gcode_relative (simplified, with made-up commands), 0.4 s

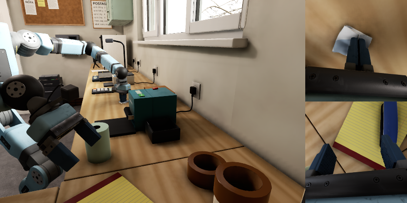R 856 -74 928, 67 21 -72, 30 -96 0, 85. L 448 593 797, 0 0 -100, -100 2 0, 1. Camera 1165 -309 1153, -46 83 -31, 88 48 -1

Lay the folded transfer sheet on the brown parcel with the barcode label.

T2 G91 G1 X0.0 Y-0.1 Z12.3 A0.0 B0.0 C0.0 S0.0
